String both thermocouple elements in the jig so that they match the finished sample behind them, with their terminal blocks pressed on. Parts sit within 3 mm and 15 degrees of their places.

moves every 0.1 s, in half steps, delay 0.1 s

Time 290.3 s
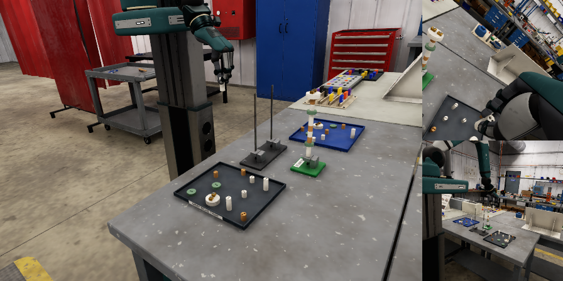C525 R510541443500600499562500421005t516534624i522554625m505555625e471406487

R577500559501478499500
R576500560501478499500
R573500563500478500500
R569500567501478499500
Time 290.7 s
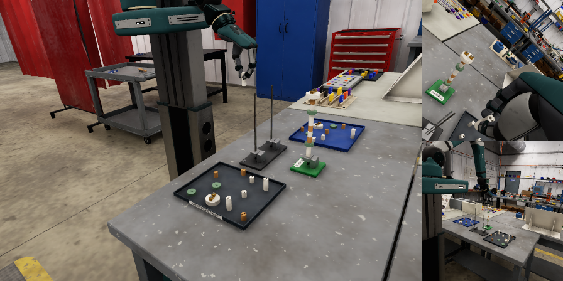C525 R526541455499600499574500433005t516534624i522554625m505555625e479406494

R566500570501480499500
R564502574501480499500
R563502576501478499500
R559500574500478500500t499505499m500498499
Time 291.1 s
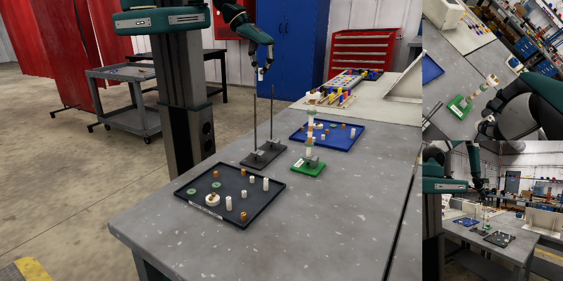C525 R539542470500600500583500445005t516534624i522554625m505555625e486407501

R550504565500482500500i499497499
R539510554501486499500
R524518533t500507498i499496499
R508522514t500505499i500497499
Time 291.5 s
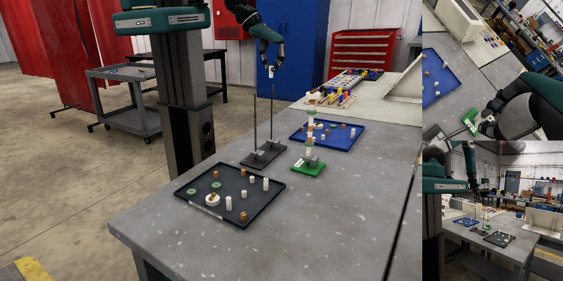C525 R547544480500600500589500454005t515534624i521554625m504555625e491410506

R501514504
hold
R499500501
hold
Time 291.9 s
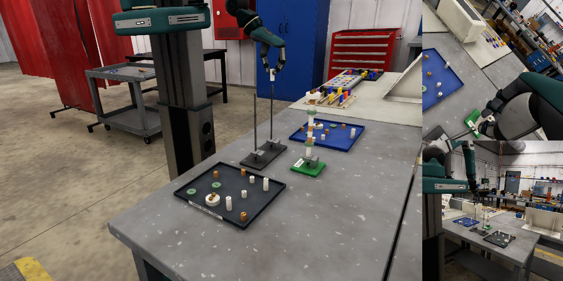C525 R548546481500600500589500454005t515534624i522554625m504555625e492411506

hold
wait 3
R499500499
hold
hold
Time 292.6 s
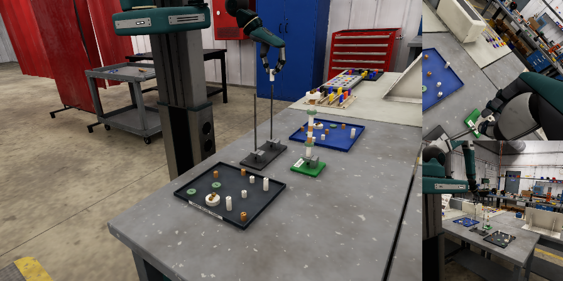C525 R547546481500600500589500454005t515534624i522554625m504555625e492411505

hold
R501504499499498501500
R501510499499496504500
R503512497500498506500
R503512497501498504500
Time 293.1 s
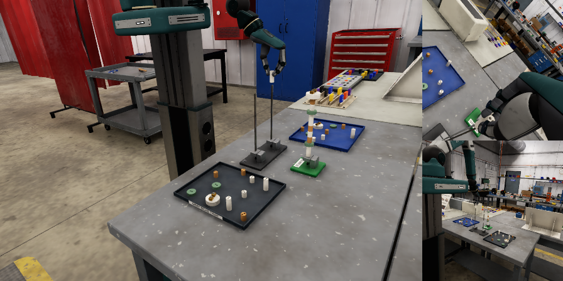C525 R548548480498600500589502455005t515534624i522554625m504555625e493412505

R501508499
hold
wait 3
R499502501
R499504501
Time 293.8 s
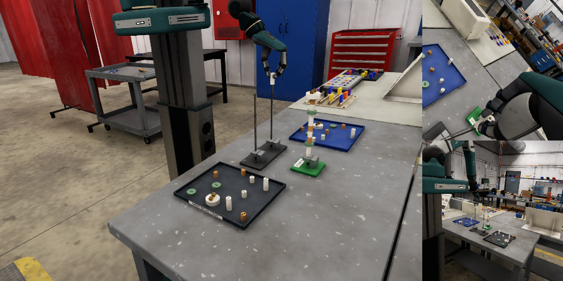C525 R548549480497600500590503456005t515534624i522554625m504555625e494413505

R499504501
R500504500
R500504500
R500504500
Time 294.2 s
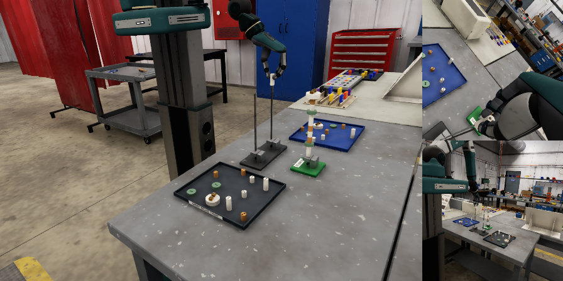C525 R548550480496600500590503456005t515534624i522554625m504555625e494414504

hold
R499502499
hold
R499502501
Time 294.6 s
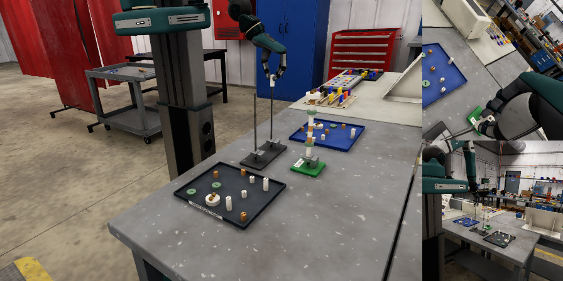C525 R548551480496600500590503456005t515534624i522554625m504555625e494415504

hold
R500500500
hold
hold
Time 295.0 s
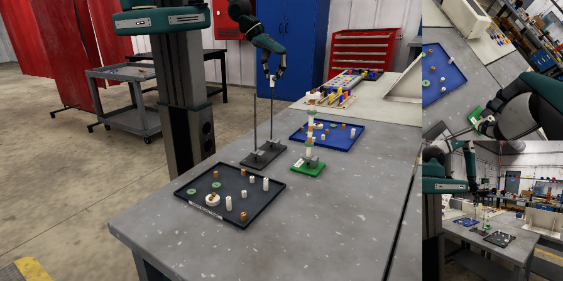C525 R548551480497600500590503456005t515534624i522554625m504555625e494415504

R499502501
R499506501
R500510500
R500512500
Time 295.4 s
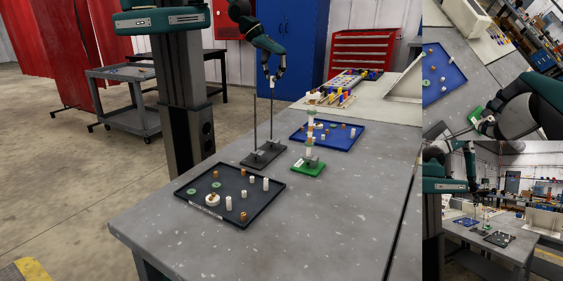C525 R548552480496600500590503456005t515534624i522554625m504555625e495416504

R500512500
R500512500
R500514500
R497516500
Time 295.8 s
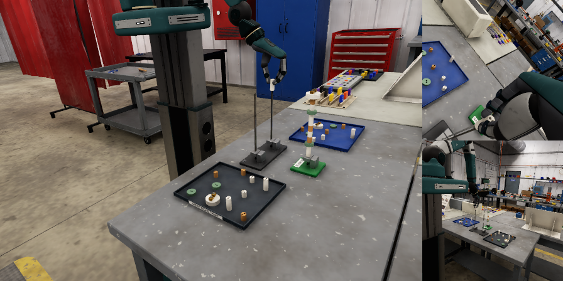C525 R548555480497600500590503456005t515534624i522554625m504555625e497418503

R499514501
R500512500
R500514500
R500514500
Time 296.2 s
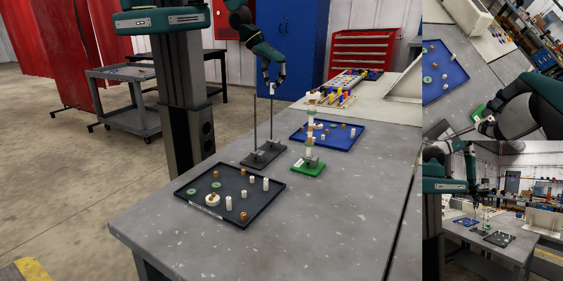C525 R548558480496600500590503456005t515534624i522554625m504555625e498421502

R500512500
R500510500
R497508500
R497506500
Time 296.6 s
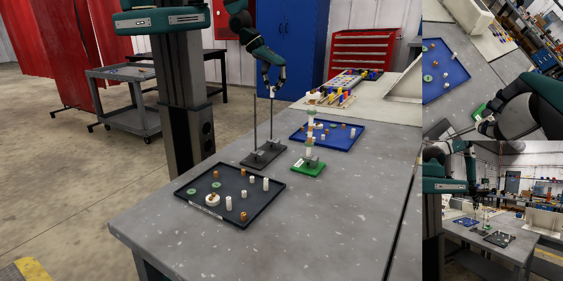C525 R548560480497600500590503456005t515534624i522554625m504555625e499423502

hold
R500500500
hold
hold
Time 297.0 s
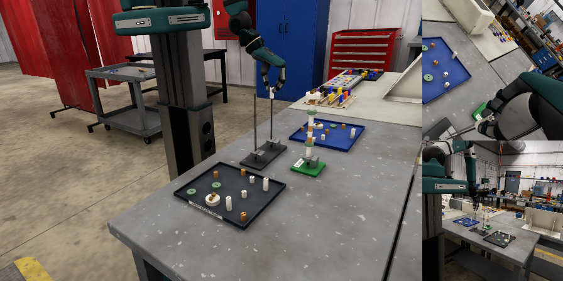C525 R548561480496600500590503456005t515534624i522554625m504555625e499423502

Rt501503499i500499499m500499499
Rt499500500i500499500m500499500
Rt500498500i500502500m500502500
Rt500496500i500504500m500504500
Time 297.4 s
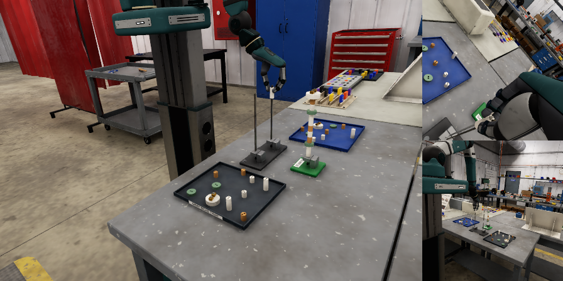C525 R548561480496600500590503456007t515533625i522555626m504556625e499423502

Rt500490500i500515500m500513500
Rt500490500i500516500m500514500
Rt500494500i499510500m500509500
Rt500499500
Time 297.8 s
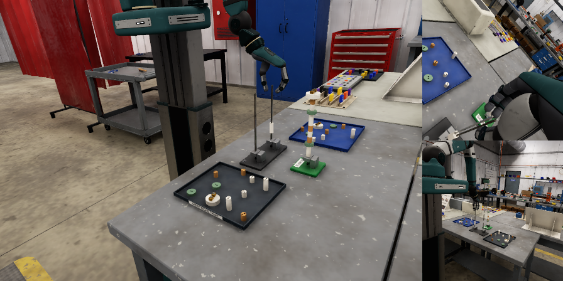C525 R548561480496600500590503456031t515523625i521570625m504569625e499423502

hold
hold
hold
hold
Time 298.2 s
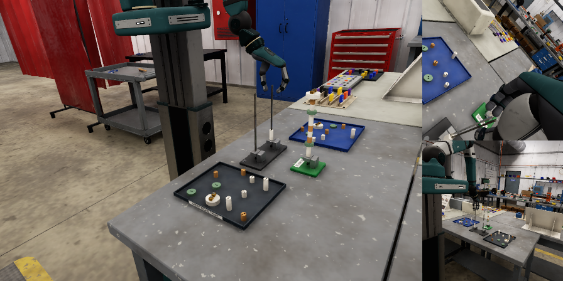C525 R548561480496600500590503456031t515524625i521570625m504570625e499423502

R500482500
R499464499
R496446496500502500500
R493438484500504500500
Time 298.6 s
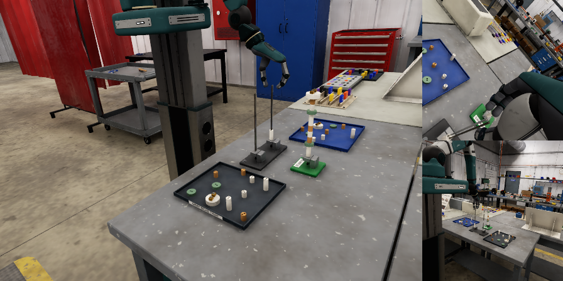C525 R548554480497600500589503455031t515524625i521570625m504570625e496417503

R488452459500510500500
R481474432500516500500
R475490418500518500500
R474498414500518500500
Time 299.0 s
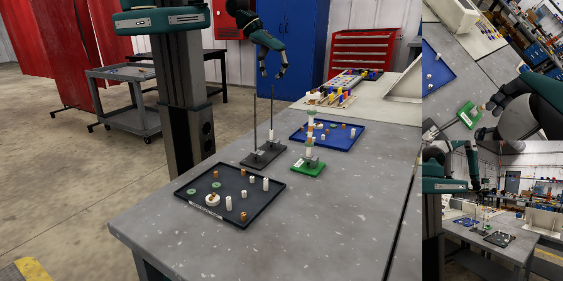C525 R544547467497600500584503446031t515524625i521570625m504570625e490413499

R474500414499518499500
R474500414499518499500
R471500413500518500500
R470500412500518500500
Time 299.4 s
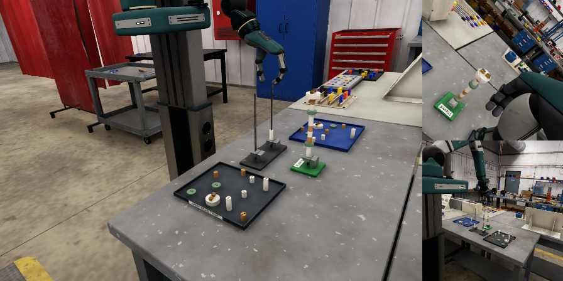C525 R539547449498600501576502435031t515524625i521570625m504570625e485415491

R467500415499516499500
R463498416499516499500
R455496420499518499500
R447498423500518500500
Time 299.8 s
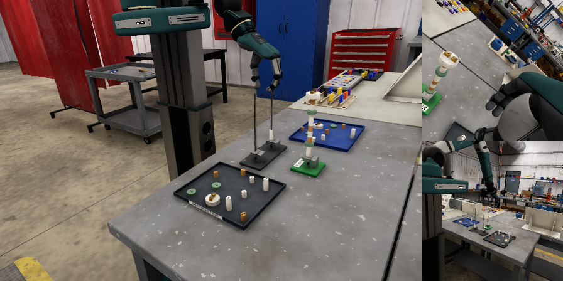C525 R531547432498600501567502426031t515524625i521570625m504570625e480417483

R446498425500516500500
R445498427499516499500
R445500427499516499500
R445500427499516499500
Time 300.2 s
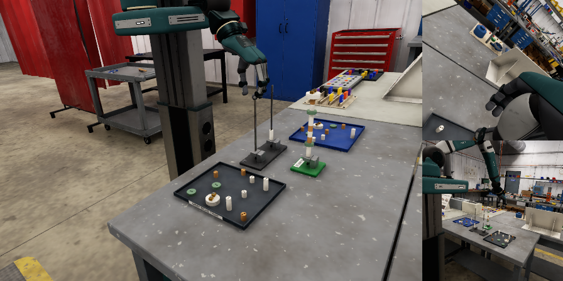C525 R520546416499600501557501418031t515524625i521570625m504570625e474419476

R444500429500516500500
R444502429500516500500
R448516433499514499500
R454534442499512499500
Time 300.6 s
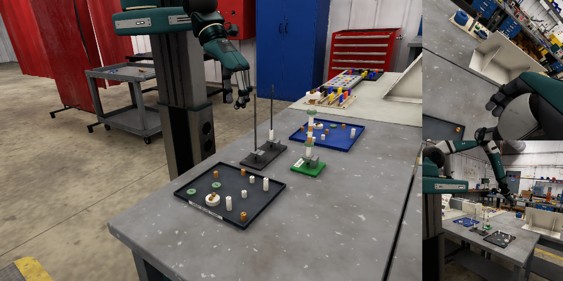C525 R509548401499600501547501412031t515524625i521570625m504570625e468424470

R471558462
R486576483497502500500
R496586496
R499588501
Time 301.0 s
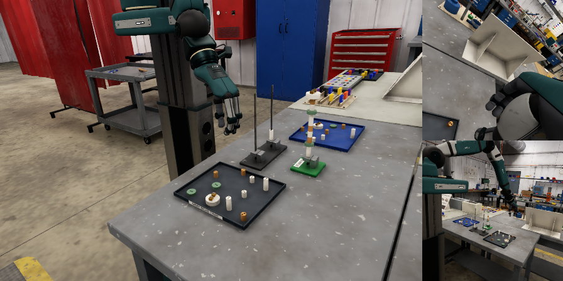C525 R505563396499600500544501410031t515524625i521570625m504570625e468437463

R499588501
R499588501499502499500
R499590501
R499586501
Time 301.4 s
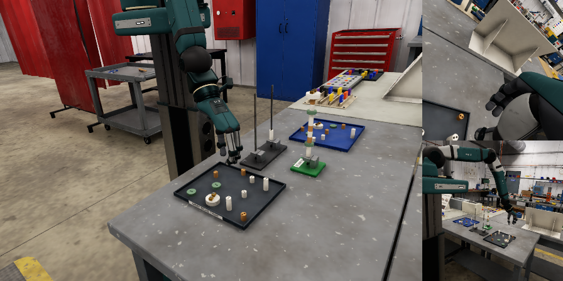C525 R505583396500600500544500410031t515524625i521570625m504570625e470454460

R499576501
R499564501
R500546503
R500530503
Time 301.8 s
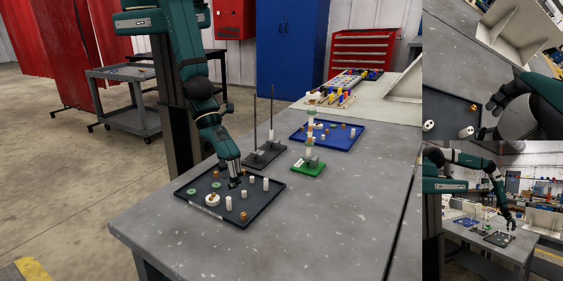C525 R505597396500600500544500410031t515524625i521570625m504570625e471467459

R500514500
hold
hold
hold
R500504500
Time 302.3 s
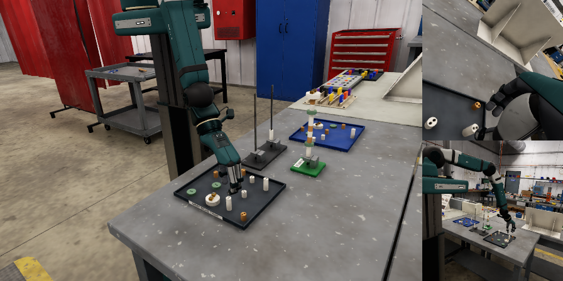C525 R505599396500600500544500410031t515524625i521570625m504570625e471469459

R500510500t500501500i500499500
R499516501
R499518501m500499500
R499522501
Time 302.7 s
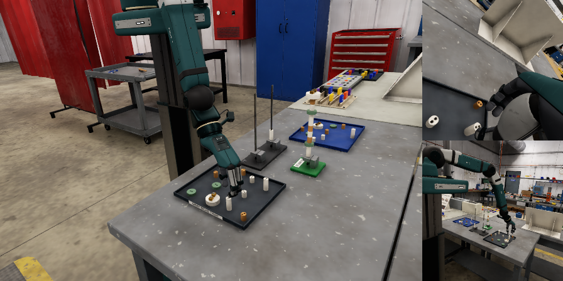C525 R505602396500600500544500410030t515525625i521569625m504570625e470472459

R499522501t500502500
R499524501t500501500i500499500m500499500
R500522500t500501500
R500520500i500499500m500499500
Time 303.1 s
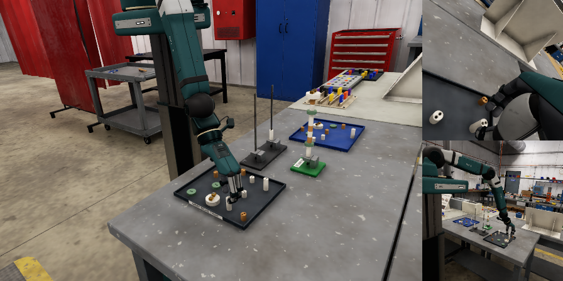C525 R505607396500600500544500410027t515526625i521568625m504568625e470478460

R500518500
R500512500
R499508501
hold
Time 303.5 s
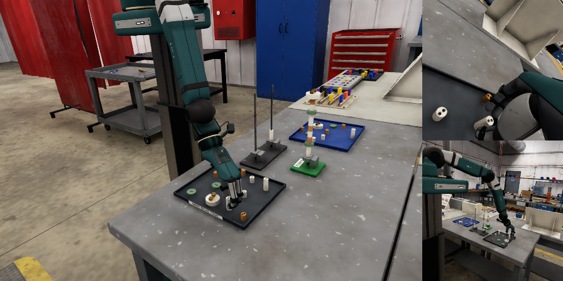C525 R505610396500600500544500410027t515526625i521568625m504568625e470481460

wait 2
R500500500t500506500i500495500m500495500
hold
Rt500506500i500495500m500495500
Rt500505500i500495500m500495500
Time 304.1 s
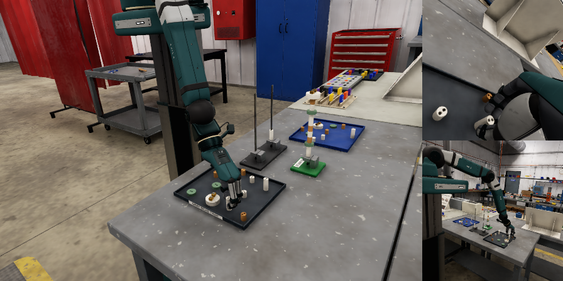C525 R505610396500600500544500410018t516531625i521564625m504563625e470481460

Rt499505500i500495500m500495500
Rt499505500i500495500m500495500
Rt500505500i500494500m500495500
Rt500502500i500498500m500499500
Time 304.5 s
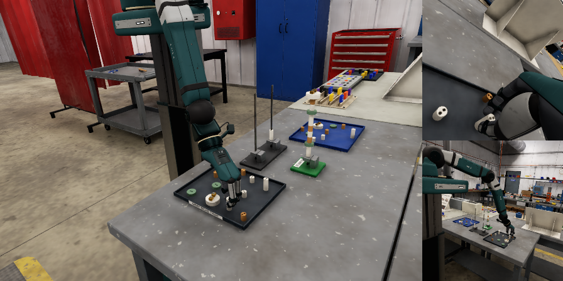C525 R505610396500600500544500410008t515535625i521558626m504558626e470481460

Rt501506498i500497499m500499499
Rt501509497i500497498
Rm500498499
Rt500507498i500496499m500496499
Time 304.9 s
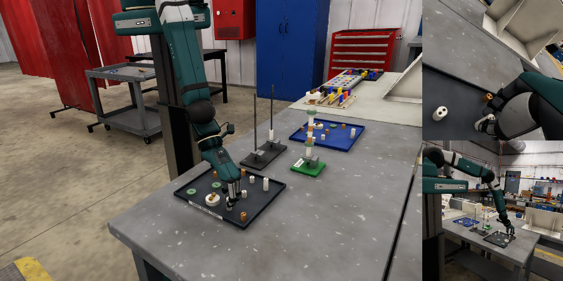C525 R505610396500600500544500410006t516537625i521558625m504559626e470481460

Rt500506499
hold
Rt500506498
R500492500
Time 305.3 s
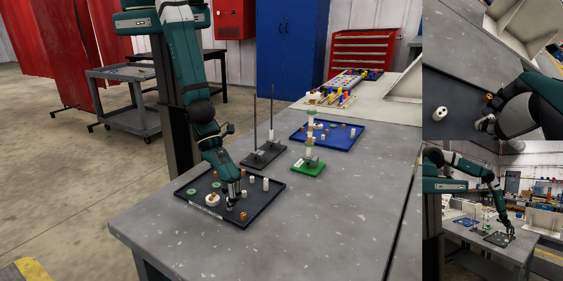C525 R505610396500600500544500410006t515536625i521557626m504558626e470481460

R500478500
R500462500
R499446501
R500434500
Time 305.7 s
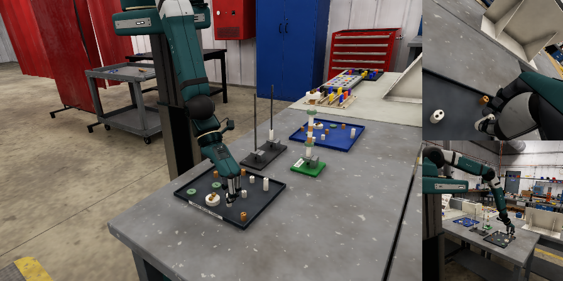C525 R505604396500600500544500410006t515536625i521557626m504558626e470473459

R500428500
R500426500t500508498
R500424500i499495498m500496498
R499424501
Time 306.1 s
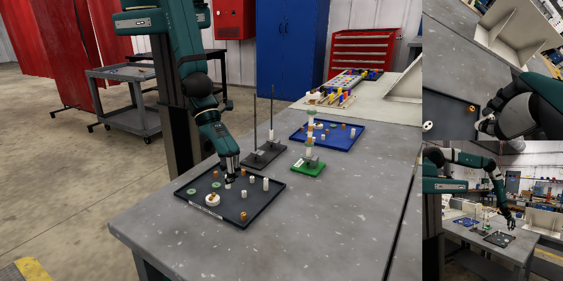C525 R505589396500600499543499410006t515536625i521557626m504558626e470457459

R500424500
R500424500i500496499
R500424500i500497499
R499424501t500507498
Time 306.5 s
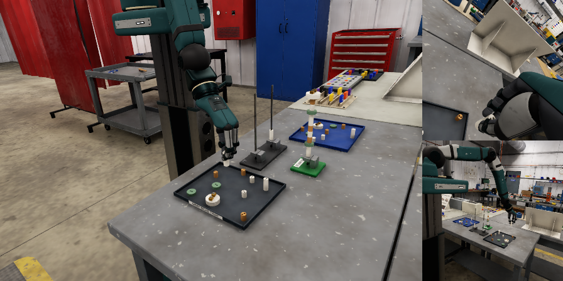C525 R505572396500600499543499410006t515536625i521556625m504557625e469442462

R499424501i500497499m501497499
R499426501
R499426501t500508498
R500430500t499507498
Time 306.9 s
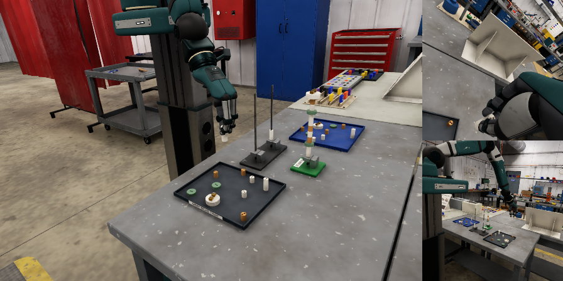C525 R504556396500600499543500410006t515536625i521556625m504558626e467429466

R500438500
R500452500
R501466499
R500480500
